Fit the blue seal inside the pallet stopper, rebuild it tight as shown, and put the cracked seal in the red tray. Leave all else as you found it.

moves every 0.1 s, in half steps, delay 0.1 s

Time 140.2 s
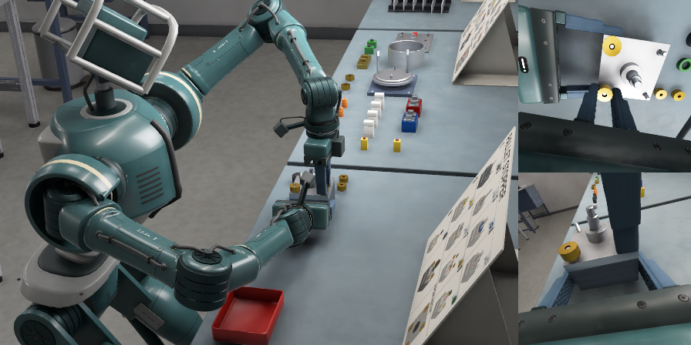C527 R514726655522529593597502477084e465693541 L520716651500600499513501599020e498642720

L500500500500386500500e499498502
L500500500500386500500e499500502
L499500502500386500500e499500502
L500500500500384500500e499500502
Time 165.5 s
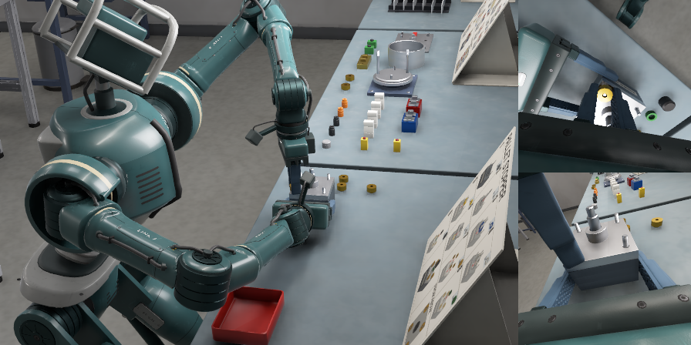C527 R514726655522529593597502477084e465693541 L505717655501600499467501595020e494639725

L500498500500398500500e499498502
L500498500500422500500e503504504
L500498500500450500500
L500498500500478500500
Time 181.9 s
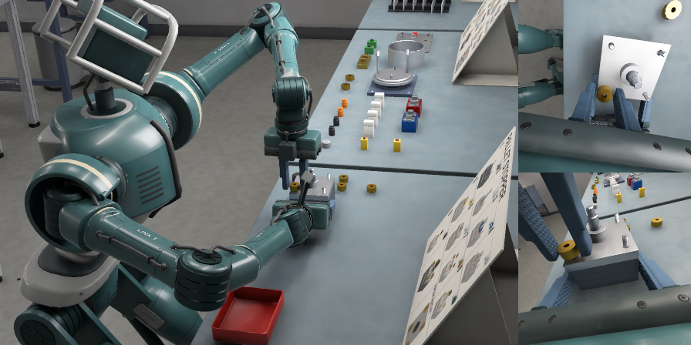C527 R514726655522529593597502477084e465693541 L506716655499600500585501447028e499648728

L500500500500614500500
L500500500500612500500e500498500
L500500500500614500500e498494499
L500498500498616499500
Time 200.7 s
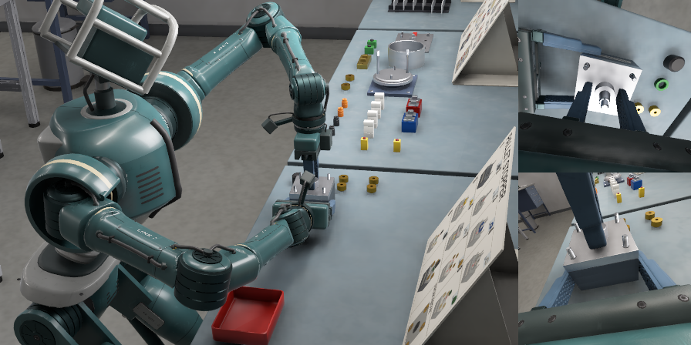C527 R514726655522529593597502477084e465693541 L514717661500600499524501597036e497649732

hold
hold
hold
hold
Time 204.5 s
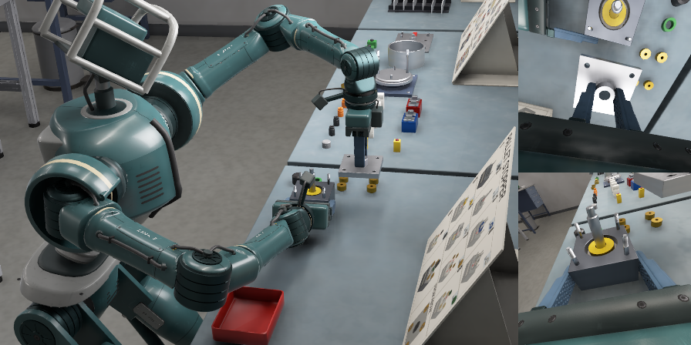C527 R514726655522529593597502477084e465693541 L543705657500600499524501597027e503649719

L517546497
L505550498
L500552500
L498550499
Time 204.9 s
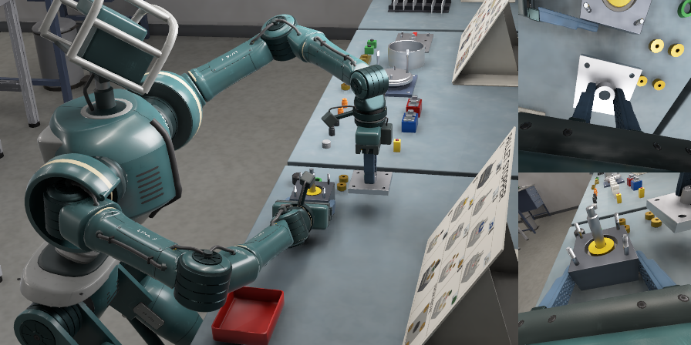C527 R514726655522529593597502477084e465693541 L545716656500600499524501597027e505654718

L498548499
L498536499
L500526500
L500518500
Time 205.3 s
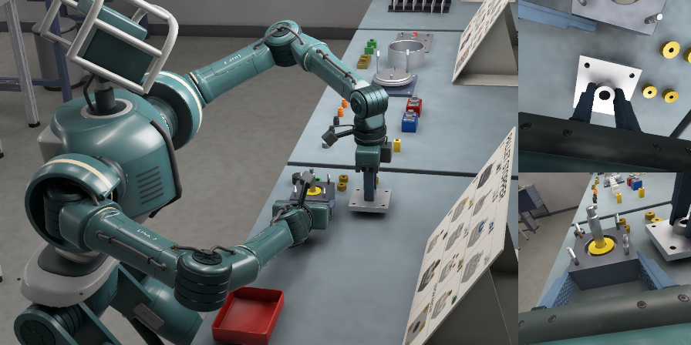C527 R514726655522529593597502477084e465693541 L545725656500600499524501597027e506657718

L500512500
L500508500
L502504501
L500502500
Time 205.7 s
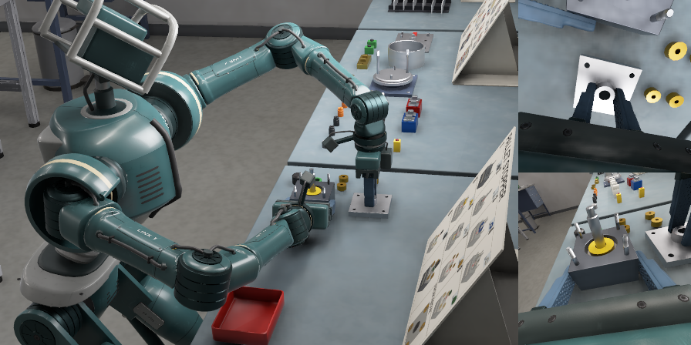C527 R514726655522529593597502477084e465693541 L545727656500600499524501597027e506658718

hold
L500498500
hold
hold
hold
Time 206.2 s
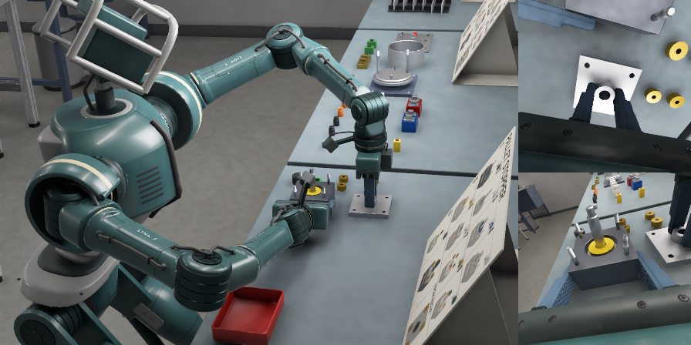C527 R514726655522529593597502477084e465693541 L545728656500600499524501597027e506658718

L500500500500500500514
L500500500500500500513
hold
hold
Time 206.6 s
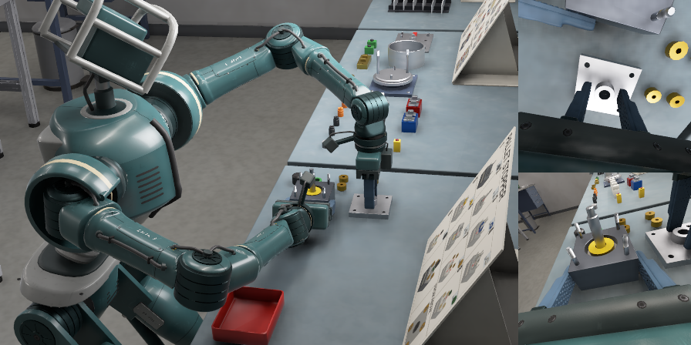C527 R514726655522529593597502477084e465693541 L545728656500600499524501597040e506658718

hold
hold
L500488500500500500492
L500474500
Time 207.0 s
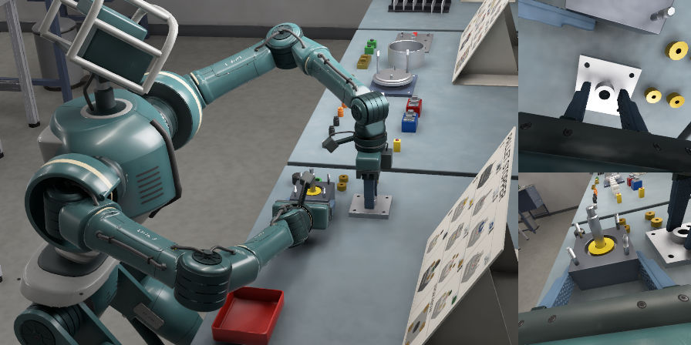C527 R514726655522529593597502477084e465693541 L545727656500600499524501597032e506657718

L501458498
L500448500
L499444502
L495444502e492484503
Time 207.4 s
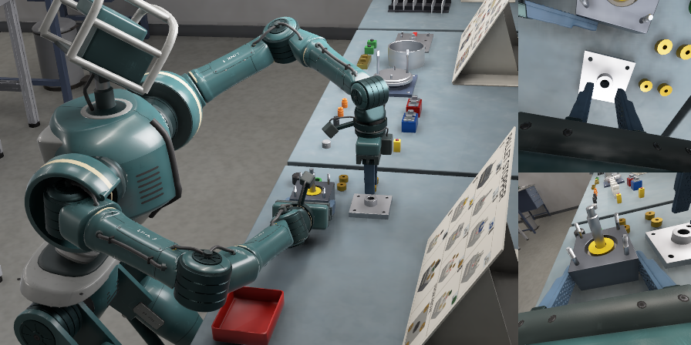C527 R514726655522529593597502477084e465693541 L545716656500600498524501597032e505653718

L473450504
L452458507
L437464509
L433470509
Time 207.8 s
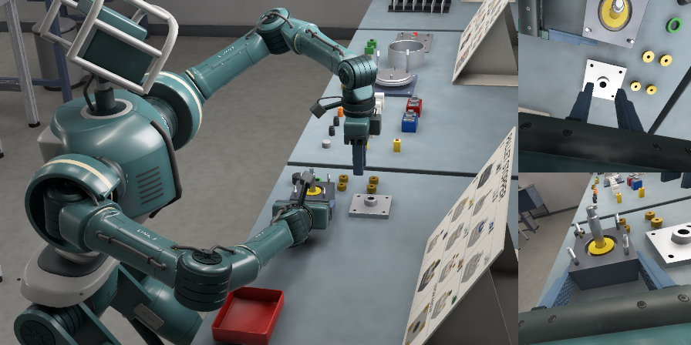C527 R514726655522529593597502477084e465693541 L536706657500600499524501597032e501648723

L430478510
L432486510e482494531
L434496511
L440506512
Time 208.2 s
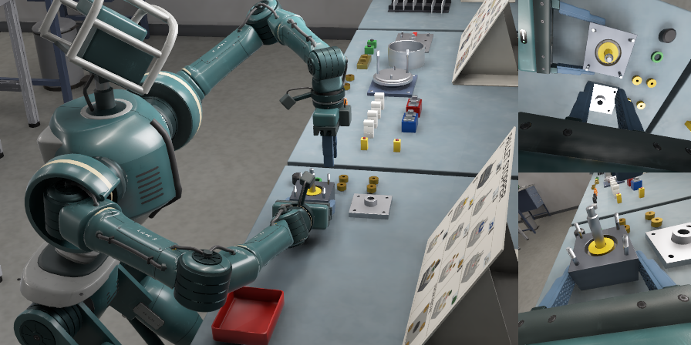C527 R514726655522529593597502477084e465693541 L521703660501600499524501597032e496646730

L458518508
L476528503
L490534502
L496534500
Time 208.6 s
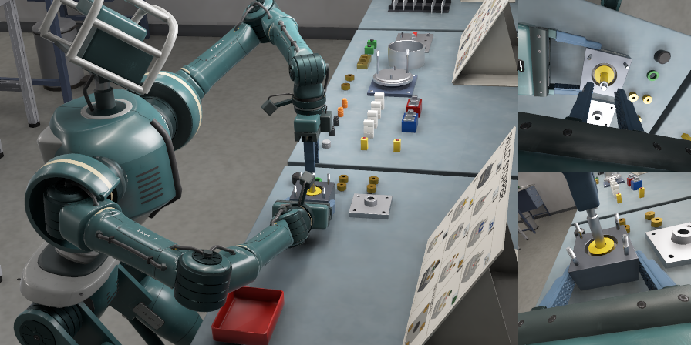C527 R514726655522529593597502477084e465693541 L515709661500600499524501597032e495647733

L498532499
L498530499e510514498
L498524499
L500516500
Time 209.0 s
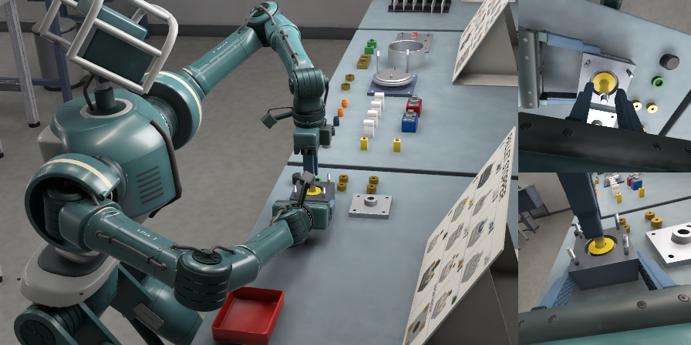C527 R514726655522529593597502477084e465693541 L514715661500600499524501597032e497649733

L500510500
hold
hold
hold
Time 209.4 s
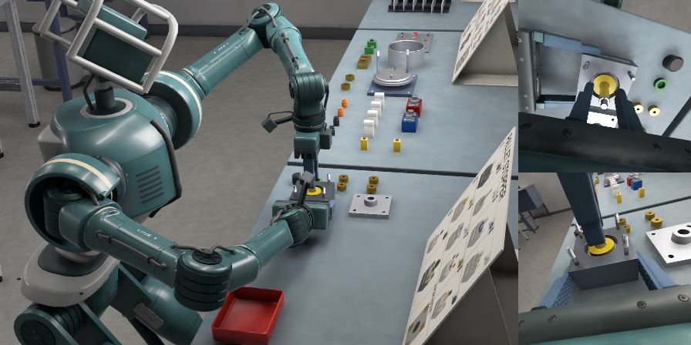C527 R514726655522529593597502477084e465693541 L514716661500600499524501597032e497650733

L500498500500500500468
hold
hold
hold
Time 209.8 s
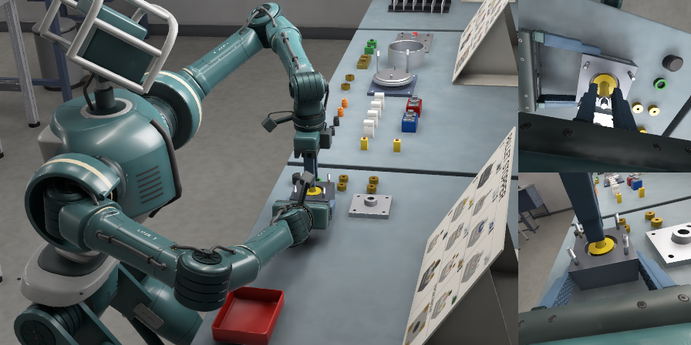C527 R514726655522529593597502477084e465693541 L514716661500600499524501597014e497650733

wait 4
L500498500
L500496500
L501492498
L501490498
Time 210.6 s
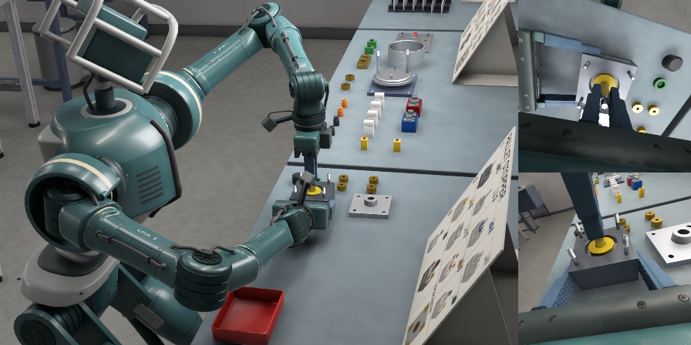C527 R514726655522529593597502477084e465693541 L514715661500600499524501597013e497649732

L500490500
L499490502
L499490502
L500492500
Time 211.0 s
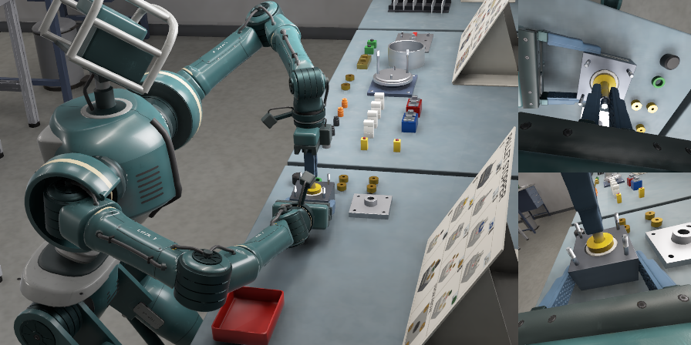C527 R514726655522529593597502477084e465693541 L514713661500600499524501597013e496649733

hold
L500498500
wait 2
L500496500
L502490501
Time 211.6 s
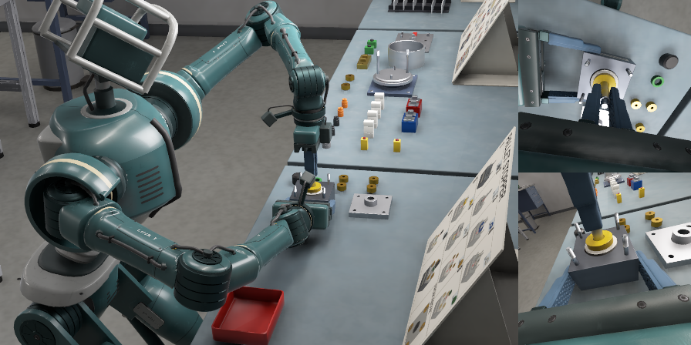C527 R514726655522529593597502477084e465693541 L514713661500600499524501597013e496648733

L500486500
L500484500
L500482500
L500482500
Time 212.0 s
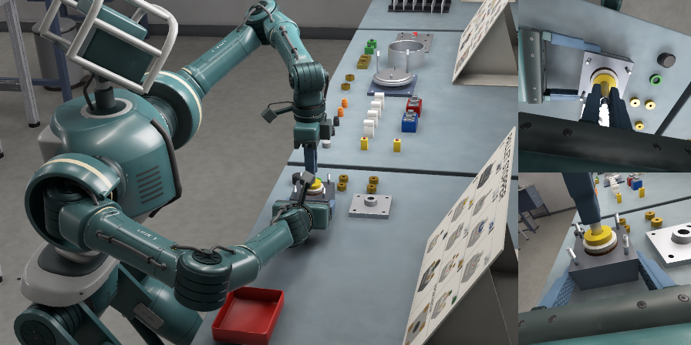C527 R514726655522529593597502477084e465693541 L514710661500600499524501597013e495647733

L500482500
L500480500
L500478500
L498478499e498498499
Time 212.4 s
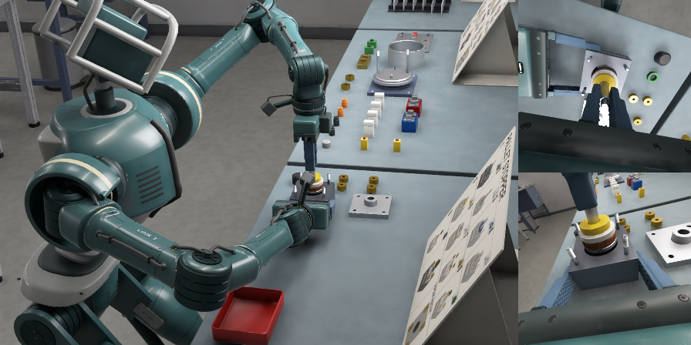C527 R514726655522529593597502477084e465693541 L514706661500600499524501597013e494645733

L498478499
L500478500
L501480498
L501484498
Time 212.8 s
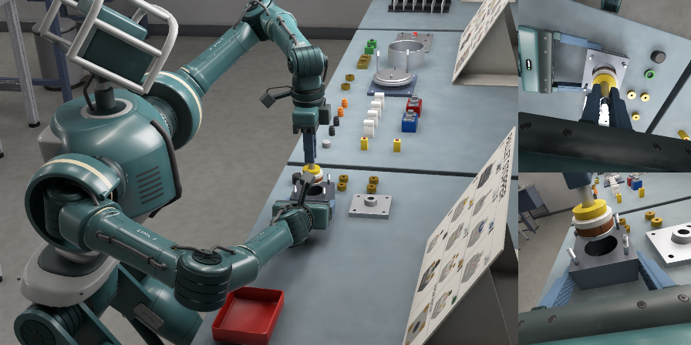C527 R514726655522529593597502477084e465693541 L514701661500600499524501597013e494645732

hold
hold
hold
R500500500500500500518
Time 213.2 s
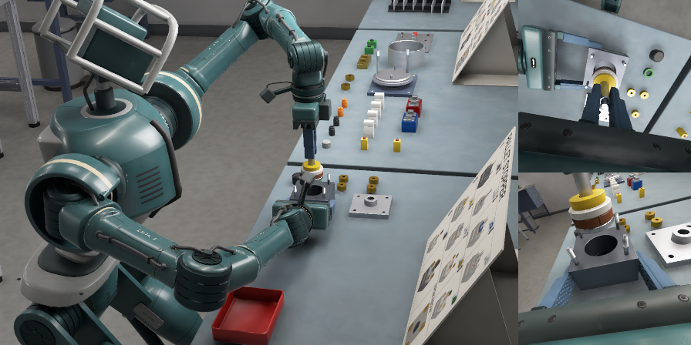C527 R514726655522529593597502477084e465693541 L514700661500600499524501597013e494644732

hold
hold
hold
L500498500
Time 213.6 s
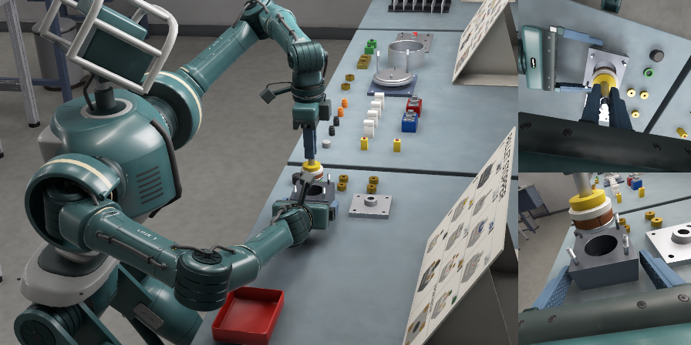C527 R514726655522529593597502477102e465693541 L514700661500600499524501597013e494644732

hold
R500498496
R498494486
R495492475
R492488462
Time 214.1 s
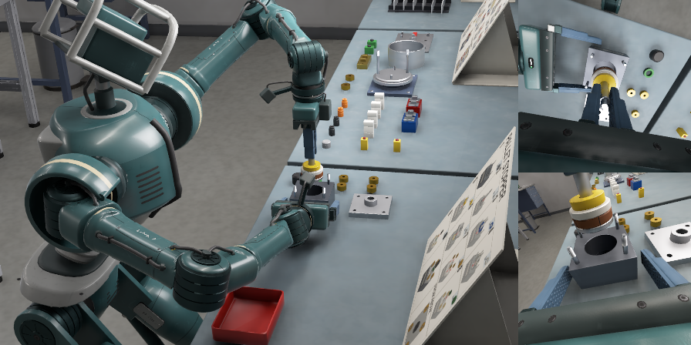C527 R514725653522529593597502477102e463692538 L514700661500600499524501597013e494644732

R489486452
R487484442
R484486434 L498498495
R482488428 L496496482
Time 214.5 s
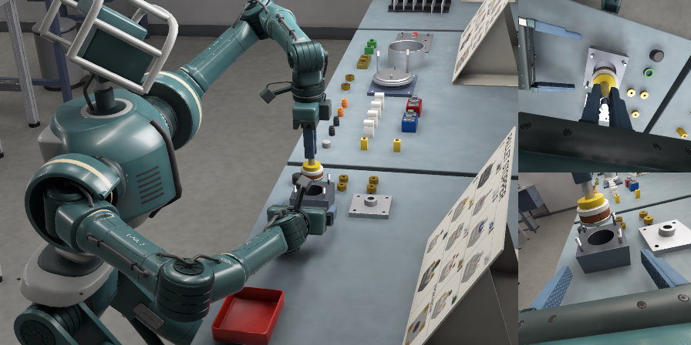C527 R511722642522529593597501477102e454692529 L514700661500600499524501597013e494644732

R482488426 L491494464
R482486421e440494459 L486494448
R483488431 L487496446
R487488446 L489498454e515498461
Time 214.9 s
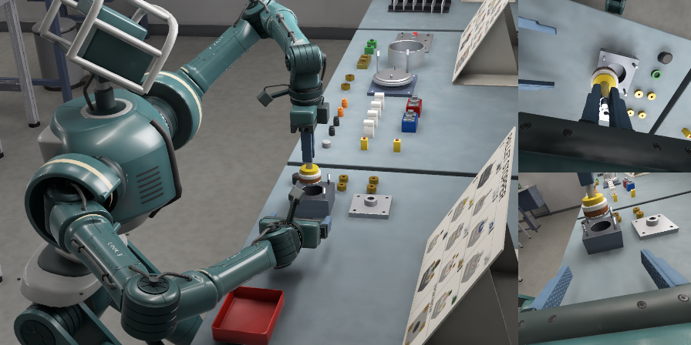C527 R507719625522529593597501476102e441691520 L512699652500600499524501597013e496641723

R489490456 L490500461e530526468
R490492457 L490502466e554578473
R491492460 L495500479e552592481
R493492465
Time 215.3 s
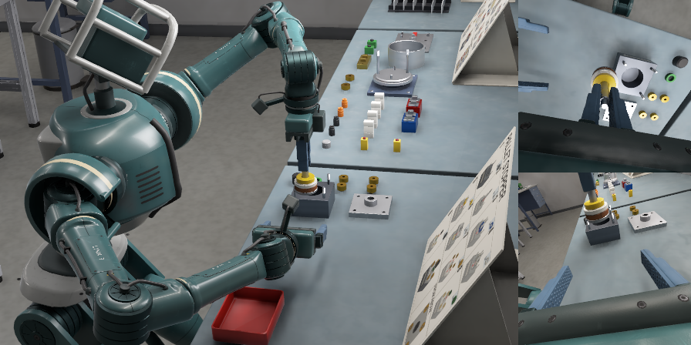C527 R504717614522529593597502477102e433690516 L510699644500600499524501597013e505653717

R494494481
R498500495
hold
hold
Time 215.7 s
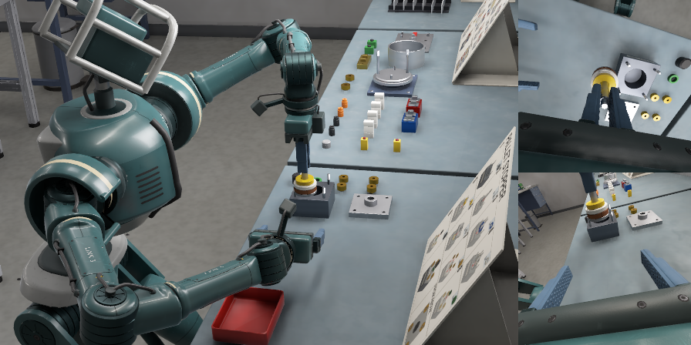C527 R504716611522529593597502477102e431690515 L510699644500600499524501597013e505655717

L499500502
R501500503 L502500505 B500498500
R503500508 L503498508 B500496500
R504500513 L504498511 B500493500
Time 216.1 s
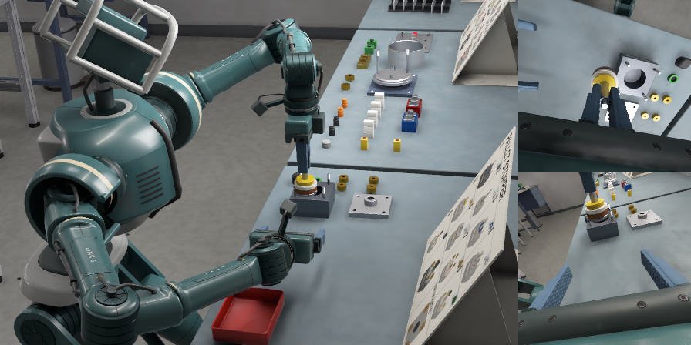C527 R504716611522529593597502477102e431690515 L510699644500600499524501597013e505655717

R504500518 L504498518e499510515 B500491500
R505500521 L507498521 B500489500
R507500526 L508500524 B500488500
R506500528 L507500526 B500486500
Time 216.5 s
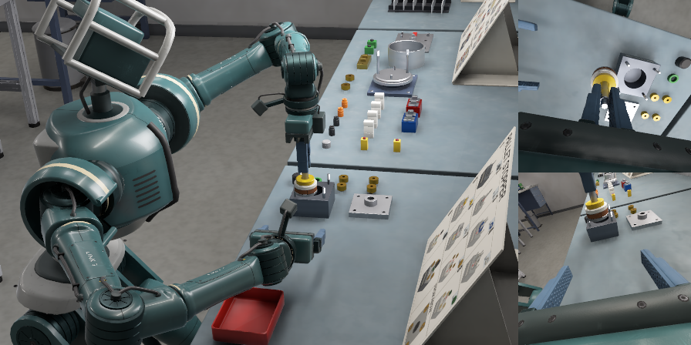C527 R504716611522529593597502477102e434690512 L510699644500600498524501597013e503656717

R509500527 L508500529 B500486499
R509498527 L508498529 B500485499
R508498529 L508498529 B500485500
R506500528 L507498526 B500486500
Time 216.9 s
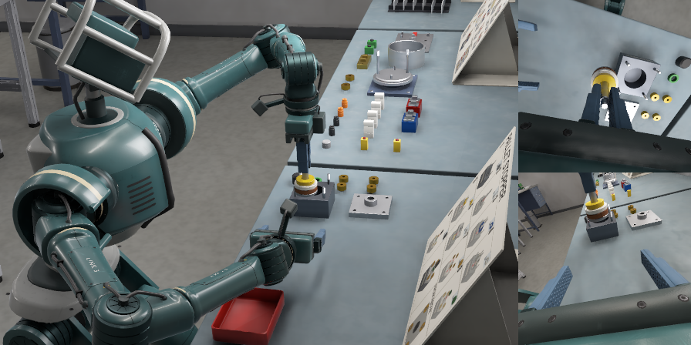C527 R504716611522529593597502477102e437690508 L510699644500600499524501597013e499657716

R507500526 L507500526e494510521 B500488500
R507500521 L506500523 B500489500
R504500518 L504498518 B500490500
R504500513 L504498513 B500492500
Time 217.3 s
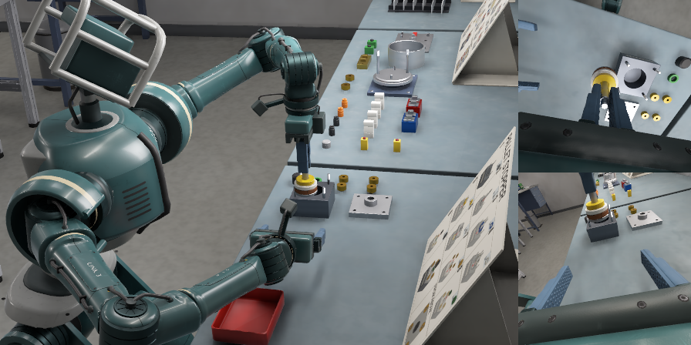C527 R504716611522529593597502477102e440690506 L510699644500600499524501597013e496659715

R503500508 L502500510 B500495500
R502500505 L502500505
hold
L500498500
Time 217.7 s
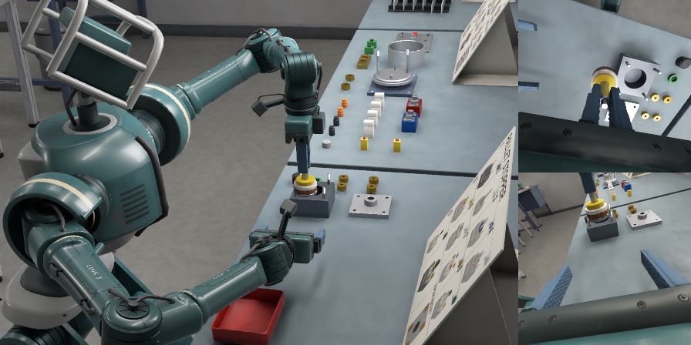C527 R504716611522529593597502477102e441690505 L510699644500600499524501597013e496659715

hold
hold
L496500489
L493504479e504486484
L490506466e505474473
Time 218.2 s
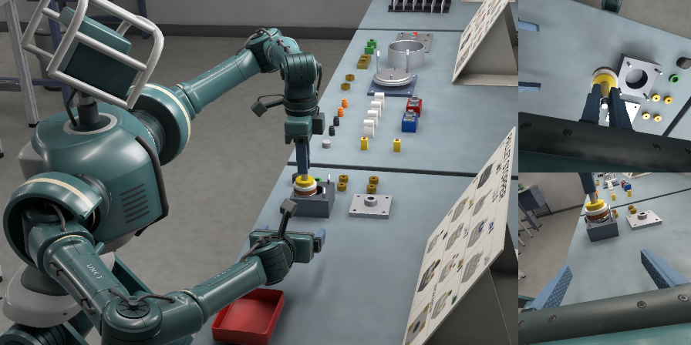C527 R504716611522529593597502477102e440690505 L509700642500600499524501597013e496658713

L490510457e504470466
L490522461e502476470
L494532472e500482478
L496538487e499486488
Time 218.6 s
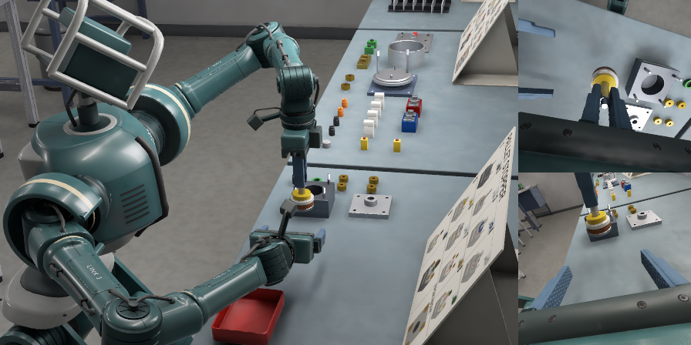C527 R504716611522529593597502477102e441690505 L508704634500600499524501597013e497652707

L499542497e498488495
L500542500e496488496
L501536498e496488494
L500528500
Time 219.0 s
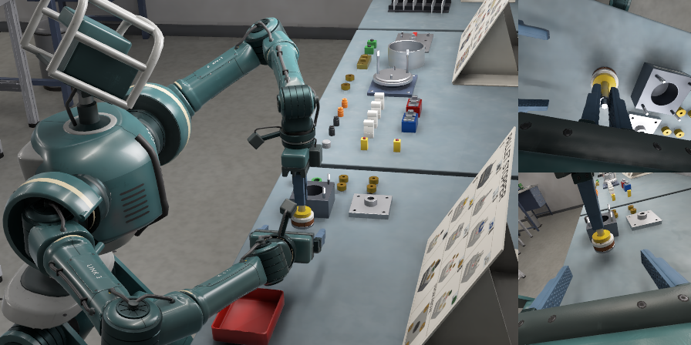C527 R504716611522529593597502477102e440690505 L507714633500600499524501597013e496650706

L500520500e497492496
L498516499
L498510499
L500508500
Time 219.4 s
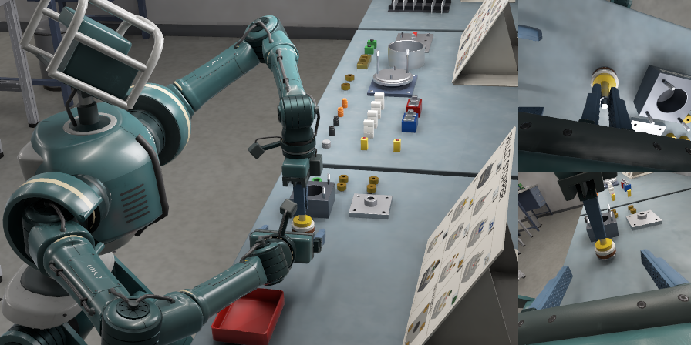C527 R504716611522529593597502477102e440690505 L507718633500600499524501597013e496649705

L502506501
hold
hold
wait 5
L502500501500500500535
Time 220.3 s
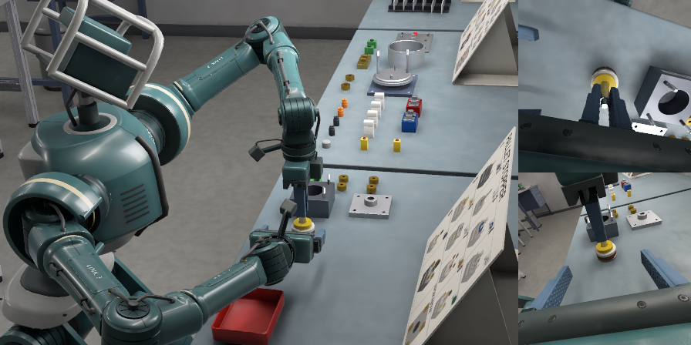C527 R504716611522529593597502477102e440690505 L508718633500600499524501597013e496649705

hold
hold
hold
hold
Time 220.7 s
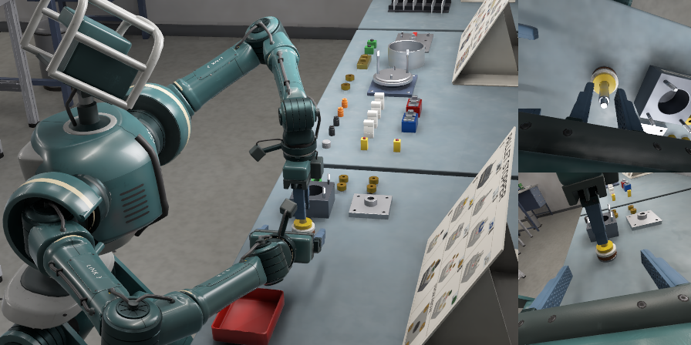C527 R504716611522529593597502477102e440690505 L508718633500600499524501597041e496649705

hold
hold
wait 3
L498504499
L498508499
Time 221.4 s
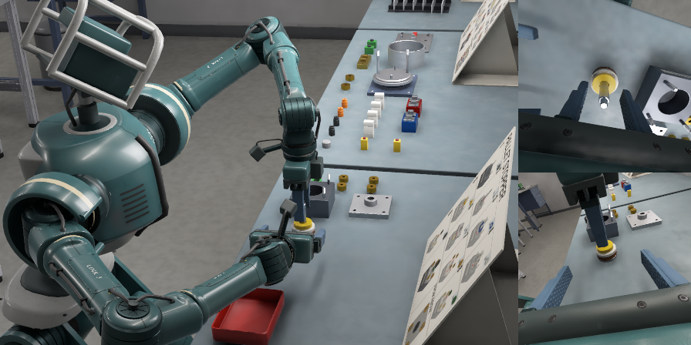C527 R504716611522529593597502477102e440690505 L508719633500600499524501597048e496650705

L500516500
L500520500
L500520500
L500518500
